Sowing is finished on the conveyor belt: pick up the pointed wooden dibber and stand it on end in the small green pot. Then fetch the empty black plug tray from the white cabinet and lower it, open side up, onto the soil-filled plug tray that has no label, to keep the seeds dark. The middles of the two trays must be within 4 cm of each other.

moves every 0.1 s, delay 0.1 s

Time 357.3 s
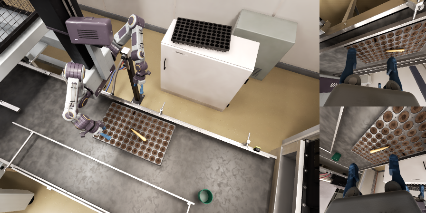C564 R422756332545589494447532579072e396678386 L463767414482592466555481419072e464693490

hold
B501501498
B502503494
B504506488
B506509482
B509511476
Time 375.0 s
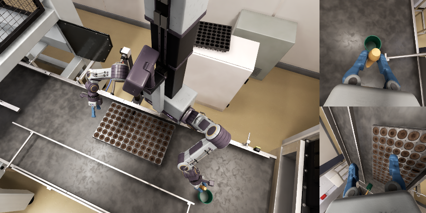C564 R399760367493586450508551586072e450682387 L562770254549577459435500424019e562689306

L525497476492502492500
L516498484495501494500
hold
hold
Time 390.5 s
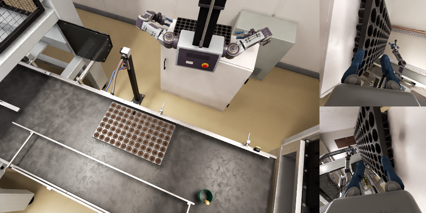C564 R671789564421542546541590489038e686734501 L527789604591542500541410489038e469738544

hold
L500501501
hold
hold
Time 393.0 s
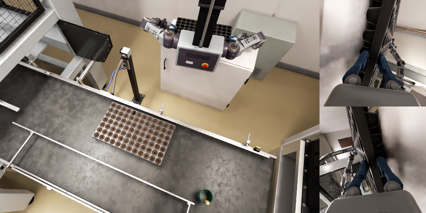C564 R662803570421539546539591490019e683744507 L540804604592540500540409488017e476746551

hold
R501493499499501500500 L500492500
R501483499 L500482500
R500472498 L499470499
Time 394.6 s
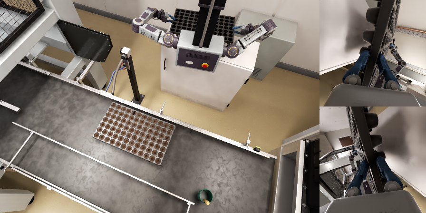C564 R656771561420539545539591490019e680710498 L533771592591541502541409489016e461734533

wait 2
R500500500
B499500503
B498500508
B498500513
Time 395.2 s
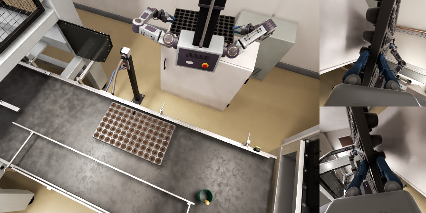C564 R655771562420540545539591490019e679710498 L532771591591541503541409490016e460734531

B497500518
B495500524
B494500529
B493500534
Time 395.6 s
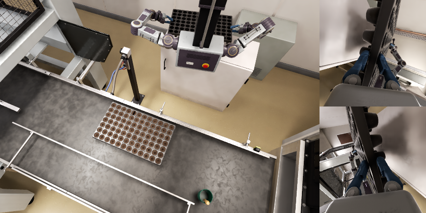C564 R650771565417540540540591492019e677710504 L525771588591541508542409492016e456734522

B492500539
B491500545
B491500549
B490500554
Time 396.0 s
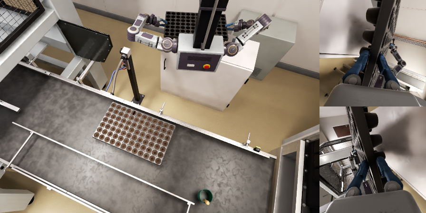C564 R636771571413540528541591498019e672710514 L510771576589541520542409498016e451735504

B489499558
B488499562
B487499565
B486500569
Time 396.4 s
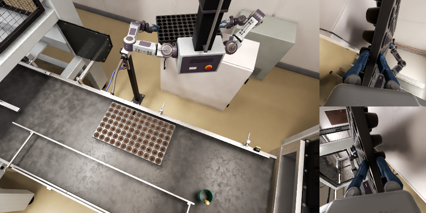C564 R620771576409540514540591504019e663710527 L495771562585541534542409504016e448735477

B486500573
B485499576
B484499578
B484499581
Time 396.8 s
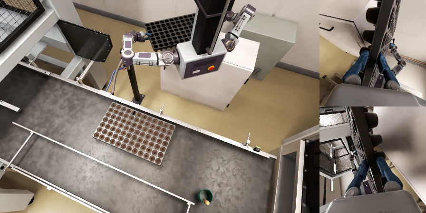C564 R597771579408540494539591513019e649710540 L477771538576541551540409513016e450734444

B484499583
B484499585
B483499586
B483499588
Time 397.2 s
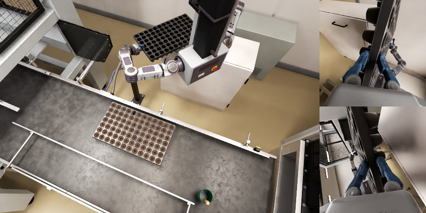C564 R567771575413540469534591523019e631710551 L463771502559541570535409524016e461734409

B483499588
B483499589
B482499589
B482499589
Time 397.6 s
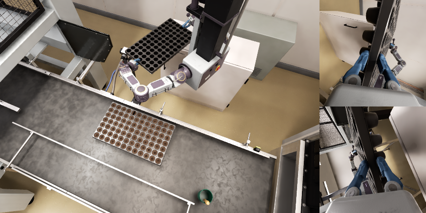C564 R541771563424540448526591531019e609710557 L460771467538541583528409532016e482734376

B483499588
B483499587
B483499586
B483499584
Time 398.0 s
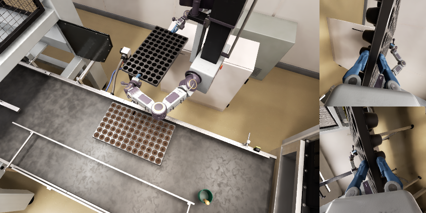C564 R519771546440540430518591537019e586710557 L466771432516541590519409538016e510734349

B484499582
B485499580
B485499578
B485499575
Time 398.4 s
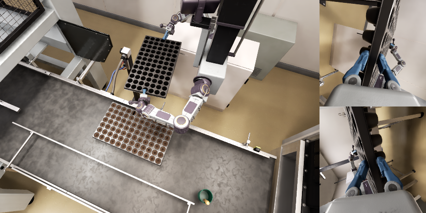C564 R505771528456540419510591539019e566710552 L477771405497541591510409541016e541735332

R501500501 B486499572
B487499568
B487500564
B488500560
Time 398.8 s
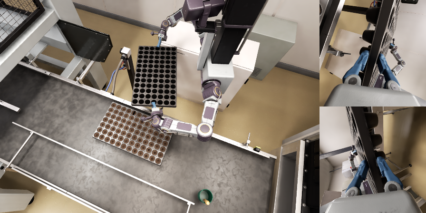C564 R496771508474540412501591541019e550710545 L493771382478541589502409542016e570734324

B489500557
B490499552
B491500547
B492500543
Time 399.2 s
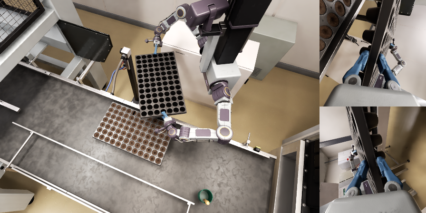C564 R491771491489539409495591540019e539710537 L509771366464541584495409542016e593735322

B492500538
B493500533
B495500527
B496500522
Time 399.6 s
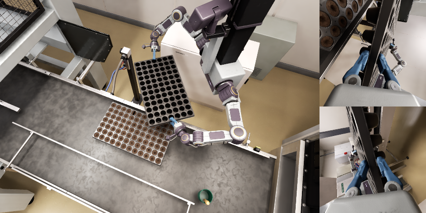C564 R490771480498540408490591539019e533710530 L521771357455541579490409541016e608735322

B497500517
B498500512
hold
B501498504
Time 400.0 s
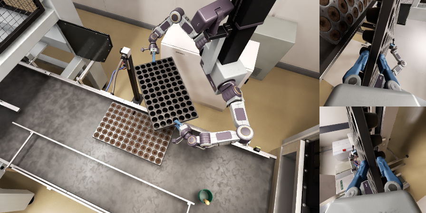C564 R489771475503539408489591539019e531710528 L526771354451541577488409541016e614735322

B506494510
B513489521
B521483533
B528477543
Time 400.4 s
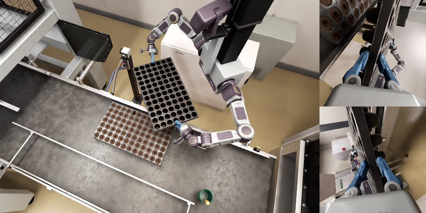C564 R484771472506539408487591538019e520710526 L525771353448541575487409540016e615735326

B534473552
B540469560
B545466567
B548463573
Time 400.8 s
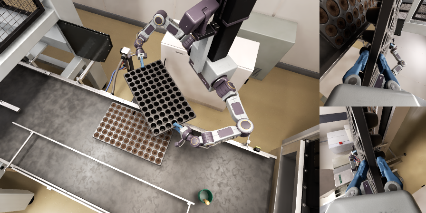C564 R463771459521539410481591536019e488710518 L523771348437541566480409538016e615735336

B551461577
B553460581
B555459582
B555459582
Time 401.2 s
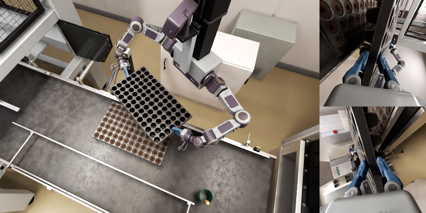C564 R437771435541540418473591531019e447710497 L521771340424541550472409532016e613735350

B553460580
B551462577
B548464573
B544466567
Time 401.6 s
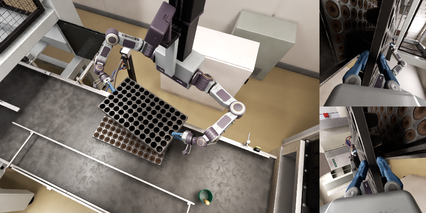C564 R417771404559539429467591524019e413710468 L520771332414541531466409525016e608735363

B539470560
B534474551
B527478542
B520483532
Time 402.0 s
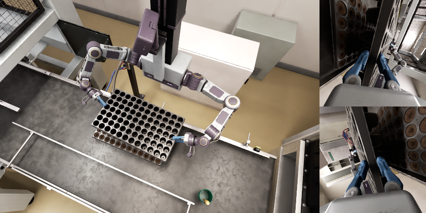C564 R407771380570539440463591518019e395710444 L521771326410541516462409519016e604735370

B513488522
B507494511
hold
hold
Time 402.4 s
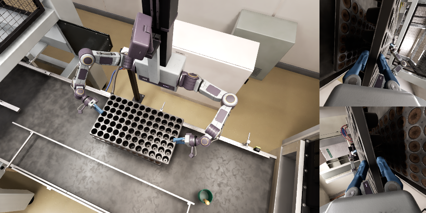C564 R405771371573539444463591516019e390710438 L522771324409541511461409516016e602734372

hold
hold
hold
hold
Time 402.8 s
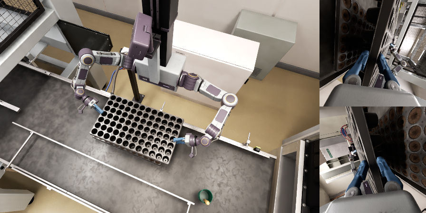C564 R405771372573539444463591516019e390710438 L522771324409541511461409517016e602735372

R495507503500500500500 L494507502500500500500
R488515507500501500500 L487515505
R480526513 L479526508500501500500
R476533516500502500500 L474533511
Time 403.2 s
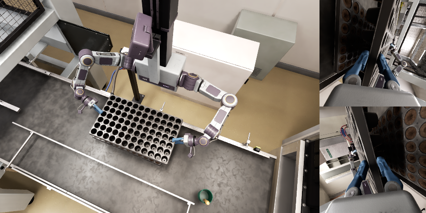C564 R402775374573539444463591516019e388714438 L519775325410542511460410517016e601735371

R477539515 L475539510500501501500
R481542511 L480542508500501501500
R489542507 L488541505
R494539503 L495538503
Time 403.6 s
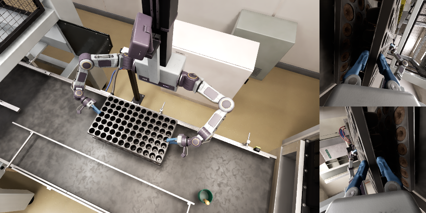C564 R395788378573539443463592516019e384726440 L511789328410541513461410518016e596736365

R498532501 L499531502
R499525500 L500524501
R500518500 L500518500
R500514500 L500514500
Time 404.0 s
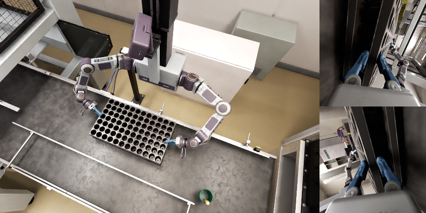C564 R395798378572539443463592516019e383734439 L511798328410542513461410518016e593739363

R500509500 L500509500
hold
hold
hold
R499502499500500501519 L500502500501499501521
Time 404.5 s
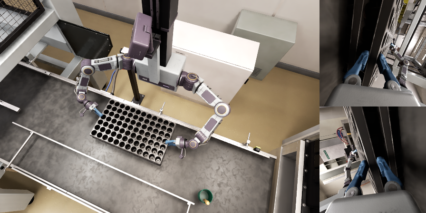C564 R395799378572539443463592516019e383736439 L511800328410542513461410518016e593740362

hold
hold
hold
L500499500500500500500
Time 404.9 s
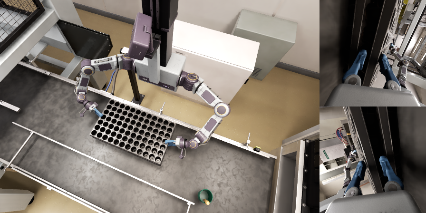C564 R395800378572539443463591516038e383736438 L511800328410541513461409517037e593740362

hold
R499499501 L501499500
R494495505 L508495499
R487489510500500500506 L516489498500500500507
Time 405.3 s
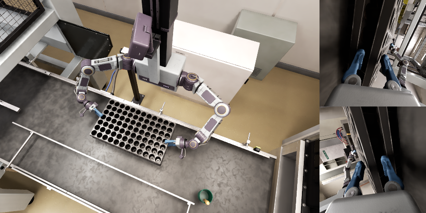C564 R394800379572539443463591516038e383736439 L512800328410541513461409517037e593740362

R484477513 L521477497
R484466513500500500516 L520465497500500500516
R487454511 L517454497
R489449509500500499509 L514449498500500500517
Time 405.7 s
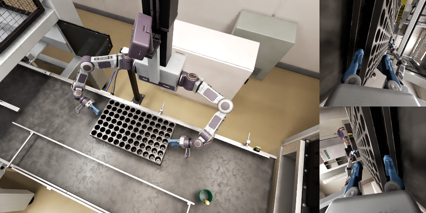C564 R389790383572540443462591516054e382730444 L518790327410541512461410517050e599737368

R491452507e504474521 L511451499
R493459506500500499503e503480519 L509459500
R496470504e503486514 L506470500
R498480502 L504480500
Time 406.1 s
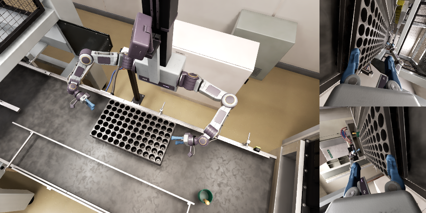C564 R386775385571539442463591517061e384722450 L522776327410541512461410517059e603735373

R499490501 L502489499
L501495500500501500505
hold
R500499500
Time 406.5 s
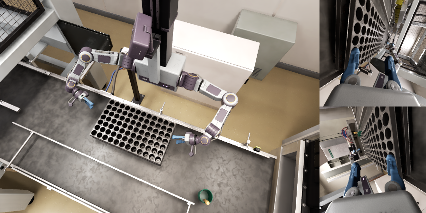C564 R386773385572539442463592516061e384721451 L522773327410541513461410517061e603735374

hold
L500500500500500500497
hold
hold
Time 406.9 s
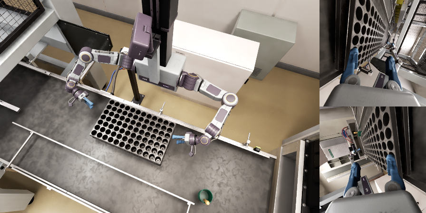C564 R386772385572539442463592516061e384721451 L522773327410541513461410517061e603735374

hold
hold
hold
hold
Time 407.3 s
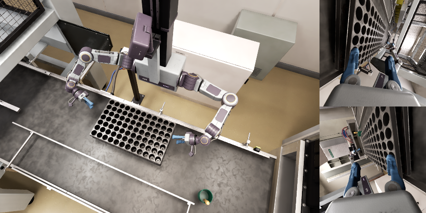C564 R386772385572539442463592516061e384721451 L522773327410541513461410517061e603735374

hold
hold
hold
hold
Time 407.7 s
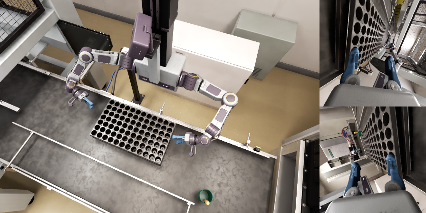C564 R386773385572539442463592516061e384721451 L522773327410541513461410517061e603735374

done
